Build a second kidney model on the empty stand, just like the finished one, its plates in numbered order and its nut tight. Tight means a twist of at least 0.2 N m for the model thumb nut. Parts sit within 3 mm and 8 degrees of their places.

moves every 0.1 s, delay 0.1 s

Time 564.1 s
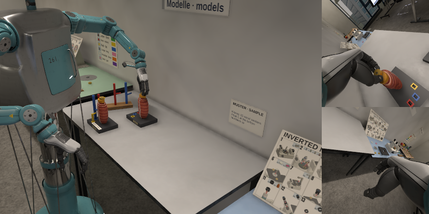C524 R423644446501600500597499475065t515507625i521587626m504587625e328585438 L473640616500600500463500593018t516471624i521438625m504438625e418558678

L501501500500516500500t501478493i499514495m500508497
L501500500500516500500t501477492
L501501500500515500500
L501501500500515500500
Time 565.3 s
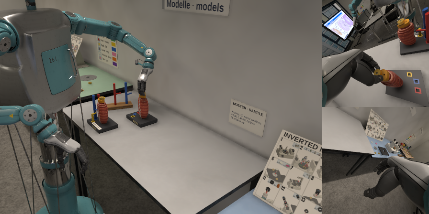C524 R423643446501600500597499475065t515507625i521587626m504587625e328585438 L473640617500600500531500595017t516471624i522439625m504438625e428563669

L501500499501515500500
L501500499500515500500
L501500499500515500500
L501500499501514500500
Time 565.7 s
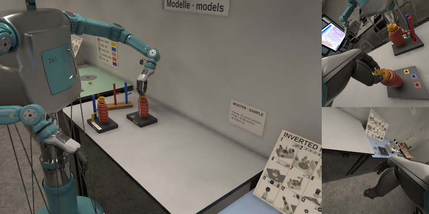C524 R423643446501600500597499475065t515507625i521587626m504587625e328585438 L473640617500600499552501586017t516471624i522439625m504438625e432565665

L501500499501511499500
L501500499500508499500
L501500499500506500500
hold
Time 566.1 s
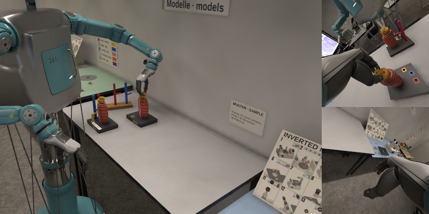C524 R423643446501600500597499475065t515507625i521587626m504587625e328585438 L473640617500600499564500577017t516471624i522439625m504438625e434565662

hold
L501500499501503500500
L501500499501505500500
L501500499500508500500t499478492m501508496
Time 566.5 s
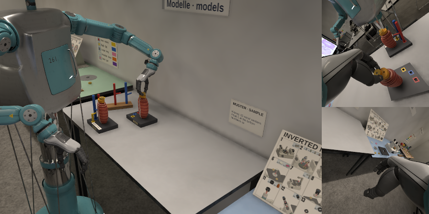C524 R423643446501600500597499475065t515507625i521587626m504587625e328585438 L473640617500600500567500574017t516471624i522439625m504438625e435565661

L501500499500511499500e507497493
L501500499500513499500
L501500498501515500500
L501500498501515500500
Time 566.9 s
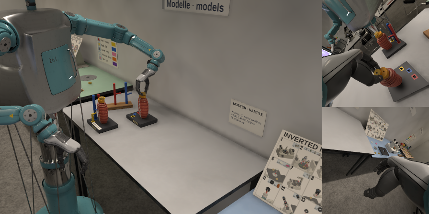C524 R423643446501600500597499475065t515507625i521587626m504587625e328585438 L473640617500600499578500562017t515471624i522439625m505438625e438565657

L501500498501516500500
L501500499500516500500
L501500499500516500500
L501500498501516499500
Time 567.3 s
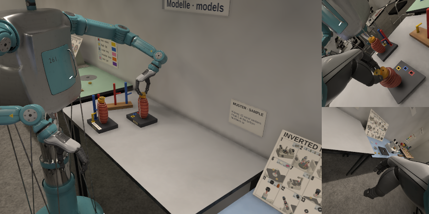C524 R423643446501600500597499475065t515507625i521587626m504587625e328585438 L473640617500600499590501543017t515471624i522439625m505438625e441565653

L500500498501516499500
L500500498500515500500
L500500498500515500500
L500500498501516500500
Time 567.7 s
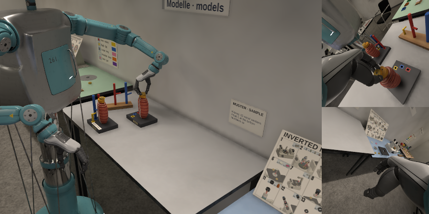C524 R423643446501600500597499475065t515507625i521587626m504587625e328585438 L473640617500600499598500522017t515471624i522439625m505438625e443565650

L500501498501516500500
L500501499500516500500
L500500499500516499500
L500500498501516499500
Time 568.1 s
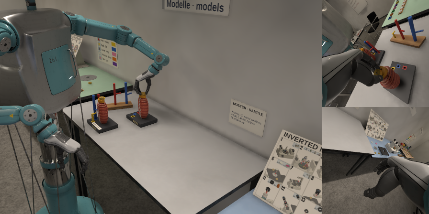C524 R423644446501600500597499475065t515507625i521587626m504587625e328585438 L473640617500600499600500498017t515471624i522439625m505438625e445565647

L500500499501516500500
L500500499500516500500
L500500499500516500500
L500499499500514500500
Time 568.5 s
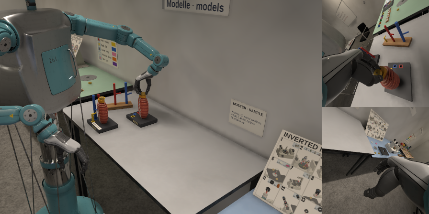C524 R423644446501600500597499475065t515507625i521587626m504587625e328585438 L474640617500600499597500476017t515471624i522439625m505438625e446565645

L499499499501511499500
L499500499501508499500
L499500499500506500500
hold
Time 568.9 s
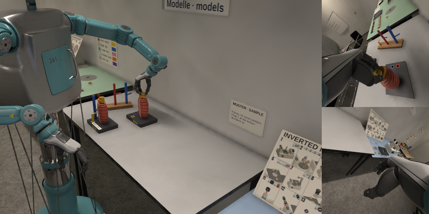C524 R423644446501600500597499475065t515507625i521587626m504587625e328585438 L474640617500600500592500462017t515471624i522439625m505438625e446564644

hold
L499500499501503500500
L499500499501506499500
L499500499500509499500
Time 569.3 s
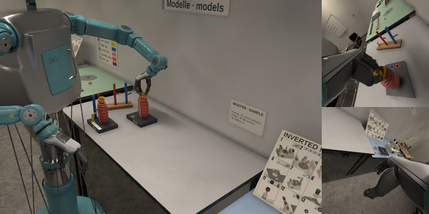C524 R423644446501600500597499475065t515507625i521587626m504587625e328585438 L474640617500600500591500458017t515471624i522439625m505438625e446564644

L499500499500511500500
L499500498500513500500
L499500498501515500500
L499500498500516500500
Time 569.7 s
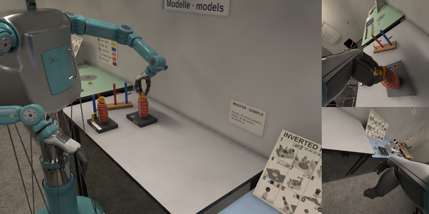C524 R423644446501600500597499475065t515507625i521587626m504587625e328585438 L474640617500600500582500443017t515471624i522439625m505438625e447564643

L499500499500516500500
L499500499500516499500
L499500499500516499500
L499500499500516500500
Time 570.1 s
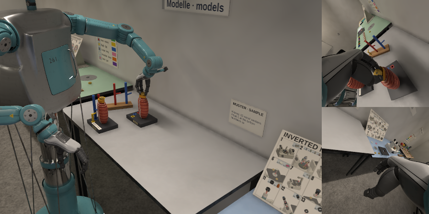C524 R423644446501600500597499475065t515507625i521587626m504587625e328585438 L474640617500600500567500426017t516471624i522439625m505438625e447563643

L499500499501516500500
L499500499501516500500
L499500499500515500500
L499500499500515499500t500478493i498515494m500508497
